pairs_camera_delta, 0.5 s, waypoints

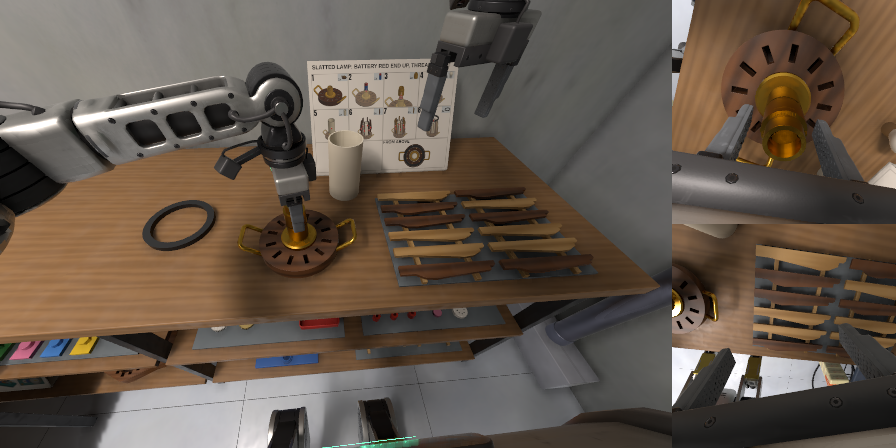R 191 -175 362, 0 67 74, 91 -30 27, 110. L -81 -23 441, -1 66 75, -32 -71 63, 64. Base. Head -5 48. Camera 424, 0 -67 -74

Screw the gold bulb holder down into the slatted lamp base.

R: position x=+0 y=+0 z=+0 | L: position x=+0 y=+0 z=+0 rotation rx=+0.4 ry=-23.6 rz=-26.1 | base forward=+0 left=+0 turn_left=+0.0
